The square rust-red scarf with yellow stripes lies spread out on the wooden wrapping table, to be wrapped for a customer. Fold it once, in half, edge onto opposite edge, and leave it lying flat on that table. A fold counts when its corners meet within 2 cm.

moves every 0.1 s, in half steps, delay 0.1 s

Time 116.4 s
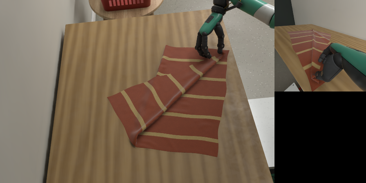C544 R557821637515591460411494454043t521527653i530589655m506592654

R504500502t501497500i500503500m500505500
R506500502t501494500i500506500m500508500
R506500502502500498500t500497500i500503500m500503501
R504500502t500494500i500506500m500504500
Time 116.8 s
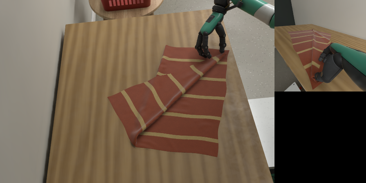C544 R558821638515590460411495455054t521522653i530594654m506599654

R504500504t500497500i500503500m500499500
R506502504t500493500i500506500m500503500
R506502504t500497500i500503500m500501500
R506500502t500493500i500506500m500506500
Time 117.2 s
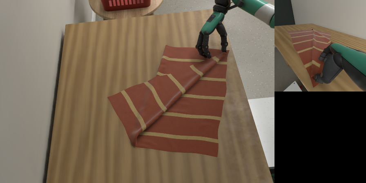C544 R559821638516591461411496455064t521517653i530599655m506602654

R506500502t500498500i500502500m500503501
R506500502500500498500t500494500i500506500m500507500
R504500504t500497500i500503500m500503500
R504502502t500493500i500507500m500507500
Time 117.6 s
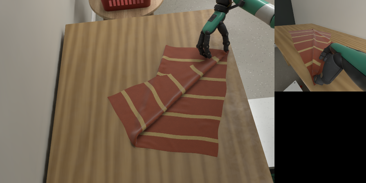C544 R561821639516591461411496455074t521511653i530604655m506607655

Rm500506500
hold
hold
hold
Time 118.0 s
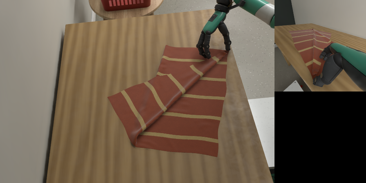C544 R561821639516591461411496455087t521505653i530611655m506614654

R500494502502500500500i499500500m500499501
R498486502504500500500t500504500i499497500m500499500
R495474508508500501500t501508500i500494500m500496500
R489464519514500503500i500495500
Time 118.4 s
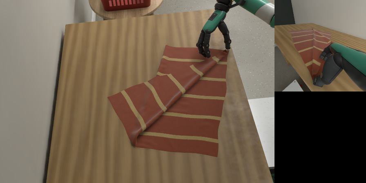C544 R561819640516591463411497455085t521506653i530610655m506613655

R482462531516500505500t500502500m500496500
R478464537516500505500t500504500i500494500m500492500
R482472533512500503500t499508500i500490500m500488500
R489482523508500503500i500495500m500488500
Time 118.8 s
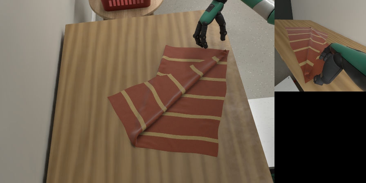C544 R557812647512596474411499455072t522513653i530603655m506606654

R495492510504500502500t500503500i500495500m500495500
Rt500502500m500496500
Ri500497500m500499500
R500500500t500500499i500499500m500498500
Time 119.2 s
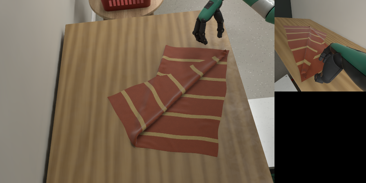C544 R556810649512597477411500455057t521519654i530596655m506597655

R498498498t500502500i500498500
R483496489502504500500t500501500i501500500
R465490478504508500500i501500500
R444484463504514502500i500501500
R427480450506518502500
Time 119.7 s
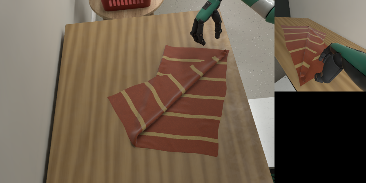C544 R552809647512597478410501457055t521520653i530596655m506596654

R420480445506520502500
R416480445506520504500
R416482443504520504500
R416482443504520504500
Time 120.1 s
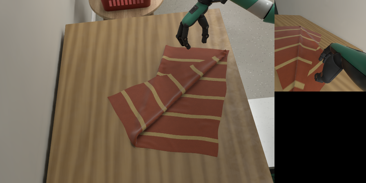C544 R535805636509598482405503470056t521520653i530596655m506596654

R416486443506522504500
R416490443506522504500
R414492443504520504500
R414494443504520504500
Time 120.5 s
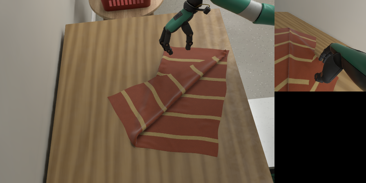C544 R516802623506599486401504486056t521520653i530596655m506596654

R414498443506520504500
R416502443506520502500
R414506443504520502500
R414508443506520504500
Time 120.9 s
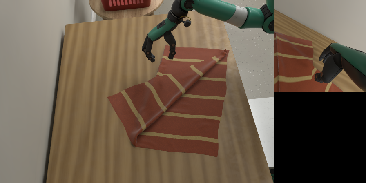C544 R500802613504599489400504499056t521520653i530596655m506596654

R416512443506520504500
R416514443506520504500
R414516443506520502500
R416518443506520502500
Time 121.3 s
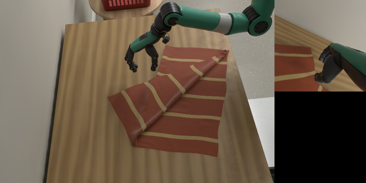C544 R481804600502600493401503514056t521520653i530596655m506596654

R416520445506520504500
R421520447506520504500
R435516458504516502500
R454510471504510502500
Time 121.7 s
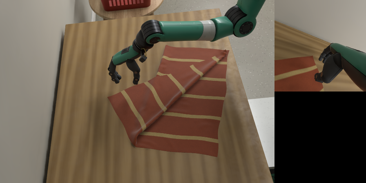C544 R461809587501600498405502531056t521520653i530596655m506596654

R477504487
hold
hold
R482516493
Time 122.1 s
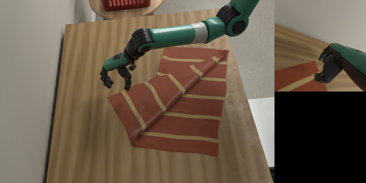C544 R455810583501600500407501536056t521520653i530596655m506596654

R463530488
R459534487
R465532488
R480530493
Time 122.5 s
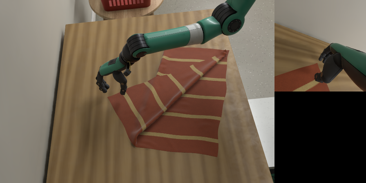C544 R449816581501600500406501535056t521520653i530596655m506596654

R492526499498502502500
R500522502
R500518500
R500512500
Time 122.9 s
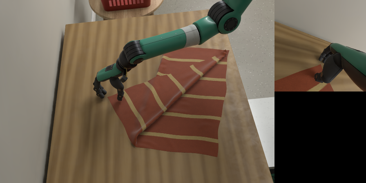C544 R446821580501600500407501536056t521520653i530596655m506596654

R500504500
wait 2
R502504500
R504504500t500503500i500497500m500497500
R506504498t500504500m500499500
R508504498t501509499i500494499m500497499
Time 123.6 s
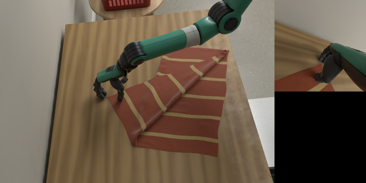C544 R446823580500600499407500536055t521520653i530596655m506595654

R508506498t501513498i500492499m500496499
R508504498i500493499
R506504498t501509499i500494500m500496500
R508504498t500506500i500495500m500496500
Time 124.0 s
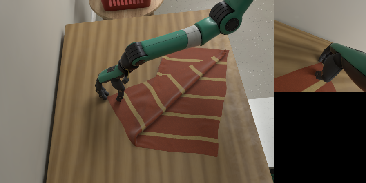C544 R447823579500600499407500536041t522529652i530589654m506592654

R508504498t500504500i500495500m500496500
R508504498t500505499i500495499m500496500
R508504498t500505499i500494499m500495500
R508504498
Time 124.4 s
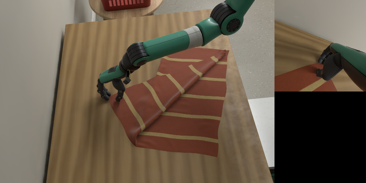C544 R448823579500600500407500536028t522537652i530584654m506587654

R508502498t500503500i500496500m500497500
R508502498t500503500i500497500m500497500
R508502500t500503500i500497500m500497500
R508502500t500503500i500497500m500497500
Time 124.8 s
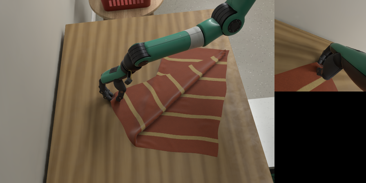C544 R450823578500600500407500536018t522542651i530578653m506582654

R508502498500500498500t500503500i500496500m500497500
R506502498t500503500m500497500
R506502498t500503499i500496499m500497499
Rt500503499i500496499m500497499
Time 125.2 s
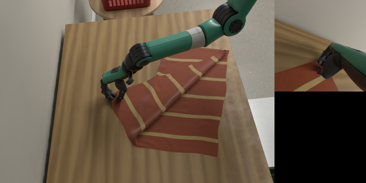C544 R451823578500600499407500536010t523546651i530575653m506578654

Rt500503499
hold
Rm500499500
Ri500499500
Rt500501500m500499500
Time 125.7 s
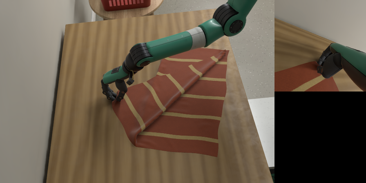C544 R452823578501600499407501536003t523550650i530571652m506575653

Ri500499500
Rt500501500i500499500m500499500
hold
Rt500501500i500499500m500499500
hold
Ri500498500m500499500
R502500500t500501500
Rt500502500
Rm500499501
Ri500498499m500498500
Rt500502499i500497499
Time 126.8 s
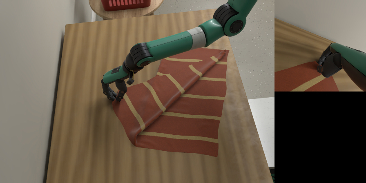C544 R452823578501600499407501536000t523551650i530570653m506573653

Rt500503499
hold
R500498498
R504488496
R511476491500504500500
R521458485498506502500
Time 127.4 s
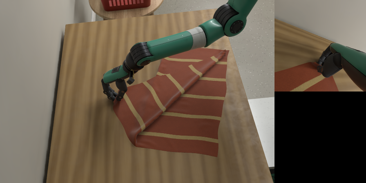C544 R452821577501600499407501537000t522551650i530570653m506571653

R529444478498508502500
R538434474498510502500
R546426465496512502500
R554426461496514502500
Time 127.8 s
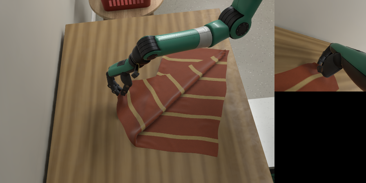C544 R460808572498600497410499543000t522551650i530570653m506571653

R557430456498514500500
R561436454498512500500
R565444450496512500500
R571452447498514502500
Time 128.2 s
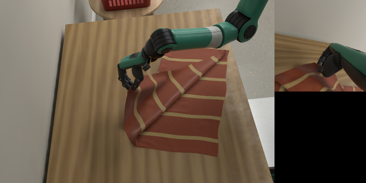C544 R471795563495600495414499551000t522551650i530570653m506571653

R573458445498514502500
R576468441496512500500
R578478439496512500500
R580488439496514500500
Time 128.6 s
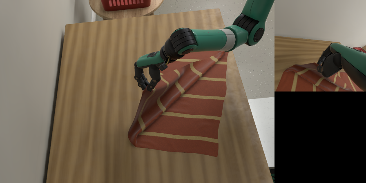C544 R487786551492599492419498559000t522551650i530570653m506571653

R580498439496514502500
R580512439498512502500
R578522441498512500500
R577534443496514500500
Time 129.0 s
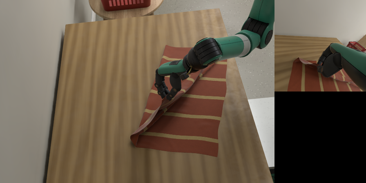C544 R506786536489599491427498568000t522551650i530570653m506571653

R575542443496514500500
R569552448498514500500
R563558452498514500500
R559566454498516498500
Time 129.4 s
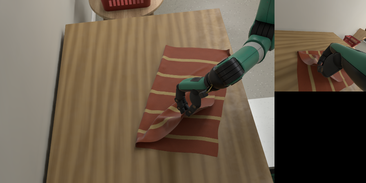C544 R522796524486599490435498576000t522551650i530570653m506571653

R554568459498516498500
R544566465498514498500
R534558474498512498500
R525544482498508498500
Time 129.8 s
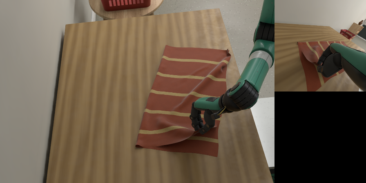C544 R532809517485598491443499582000t522551650i530570653m506571653

R515528489498506500500
R508514494
R502504498500500498500
R500500500
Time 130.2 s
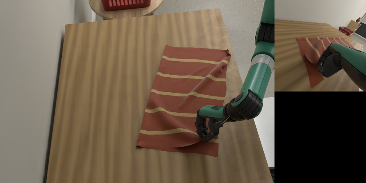C544 R536817514484598491447500585000t522551650i530570653m506571653

hold
hold
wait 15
R508508496
R515516489
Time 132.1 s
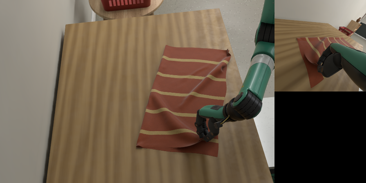C544 R536817514485599491447500585000t522551650i530569653m506571653

R517518487
R515516489
R510508493t500498501i500501500m500502501
R504502498t500490502i500507501m499507501
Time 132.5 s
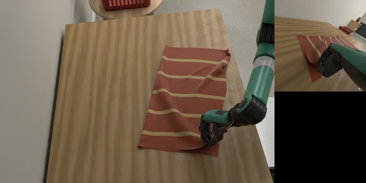C544 R539821511485599491447500585000t522551650i530569653m506571653

Rt499484503i500511502m499509502
Rm500508501
Ri500506501
Ri500502500
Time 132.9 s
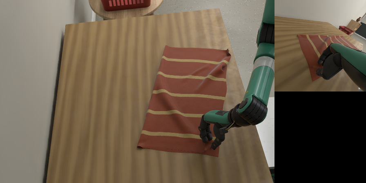C544 R540821511485599491447500585023t521537653i530580655m506580654

hold
R500496500
R500484500
R500470502
R495464510
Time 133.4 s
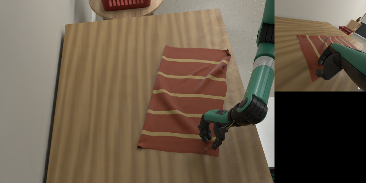C544 R540819511485598491447500585026t521535653i530581655m506581654

R489468517
R491482513
hold
hold
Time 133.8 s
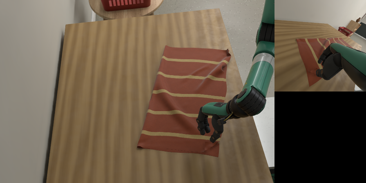C544 R538813513485598491447500585026t521535653i530581655m506581654

R500500500
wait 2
R487506519
R472510540
R467512546
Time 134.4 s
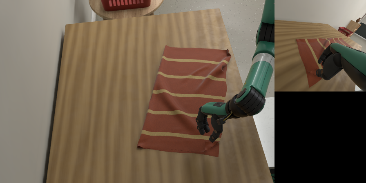C544 R537813515485599491447500585026t521535653i530581655m506581654

R471514542
R482524527
R493534510
R500532500
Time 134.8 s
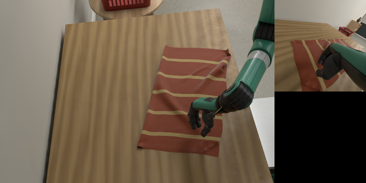C544 R531817524486599491447500585026t521535653i530581655m506581654

R502522498
R500510498
R500504500
hold
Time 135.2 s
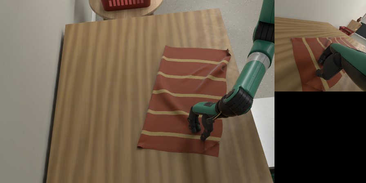C544 R531822524485599491447500585026t521535653i530581655m506581654

Rm499500501
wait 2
R502502498m500501501
R504502496t500497500i500503500m500504501
R504504496m500504501
R504504496t500496500i500504500m500505500
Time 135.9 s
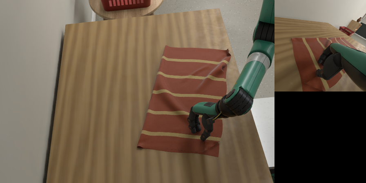C544 R531822523485599491447500585027t521535653i530582655m506582655

R504504494t500496500i500503500m500506501
R504504494t500496500i500504500m500506500
R504504496t501496500i500504500m500507501
R504504496t501496500i500504500
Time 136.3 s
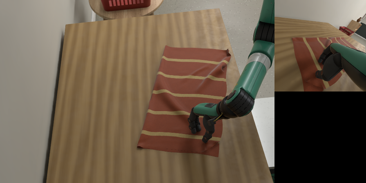C544 R532822522485599491447500585037t521530653i530586655m506588654

R504502496t500495500i500504500m500508501
R504504496t500496500i500504500
R504504496t500495500i500505500m500508500
R504502496m500507501
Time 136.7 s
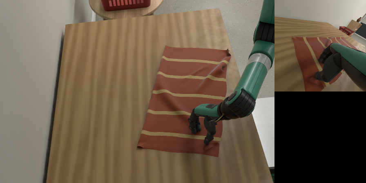C544 R532822521485599491447500585046t521525653i530591655m506592654

R504502496t500495500i500504500m500509501
R504502496t500496500i500503500m500508501
R504504496t500495500i500505500m500509501
R504504496t500496500
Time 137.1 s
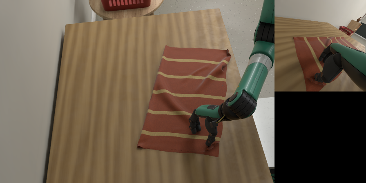C544 R533822520485599491447500585056t521521653i530596655m506598654

R504504496t500495500i500505500m500509501
R504504496t500496500i500504500
R504504498t500494500i500505500m500510501
R502504498i500504500
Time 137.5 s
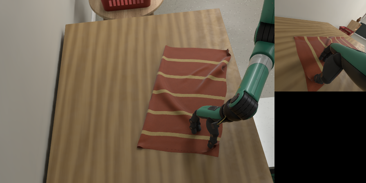C544 R534822518485599491447499585068t521515653i530602655m506605654

R502504496t500495500i500505500m500510500
R504504496t500496500i500504500m500509500
R504504498t500495500i500505500m500509500
R502502498t500495500i500505500m500508501
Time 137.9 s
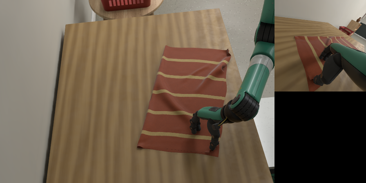C544 R535822517485599491447499585080t521509653i530607655m506612654

R502502498t500495500i500505500m500507501
R504504496t500494500i500505500m500507500
R504504496i500504500m500506500
R504504496t500494500i500505500m500507500
